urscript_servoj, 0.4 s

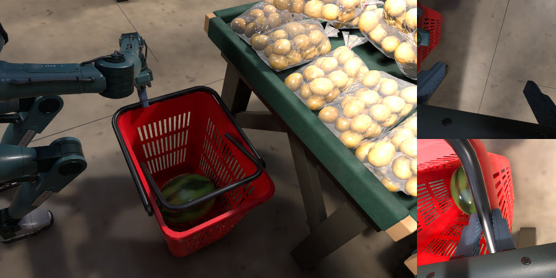R joints 81 13 -108 77 78 -89 71, 478 -108 475, -2 -37 -93, 5 93 -37, 18. L joints 121 40 -93 93 115 -105 56, 441 182 839, 0 0 -100, 0 100 0, 110. Torso joints 59. Camera 222 -820 1271, 38 47 -79, 86 -50 11
servoj([1.4106, 0.2229, -1.8831, 1.3436, 1.3575, -1.5551, 1.2368]) # right
rq_move(214) # right
servoj([2.1130, 0.6928, -1.6289, 1.6290, 2.0117, -1.8296, 0.9834]) # left
rq_move(0) # left
set_torso([0.059])

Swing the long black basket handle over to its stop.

servoj([1.4400, 0.2596, -1.8587, 1.3966, 1.3721, -1.5726, 1.2394]) # right
rq_move(223) # right
